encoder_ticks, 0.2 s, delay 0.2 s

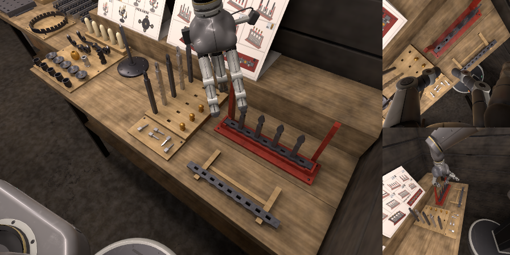R joints -38 45 -66 99 18 69 91, 613 -126 259, 3 -18 -98, -84 -53 7, 24, tips 0 -25 175, 30 125 157, 0 23 178, -30 125 157. Torso joints 835. Base. Camera 170 -303 668, 52 33 -79, 47 -88 -6
1617,2560,1299,3176,2253,2834,3080,24,0,-25,175,30,125,157,0,23,178,-30,125,157,835,0,0,2048

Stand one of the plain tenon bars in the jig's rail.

1460,2493,1296,3259,2248,2726,3049,25,0,-25,175,30,125,157,0,23,178,-30,125,156,835,0,0,2048
